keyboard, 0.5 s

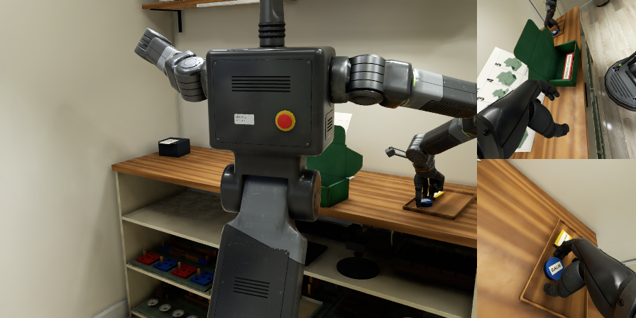R 597 525 1434, 0 100 0, 66 0 75, 64, tips 15 7 124, 23 86 125, 6 86 125, -10 40 66, -21 40 59. L 23 370 1640, -10 99 1, -99 -10 11, 62, tips 15 -8 125, 24 -86 126, 6 -86 125, -10 -41 66, -21 -39 60. Base. Camera 1367, -1 25 97, 100 3 0

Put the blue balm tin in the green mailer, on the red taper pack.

R> x18 thumb 0 10 0 index 0 -10 0 middle 0 -10 0
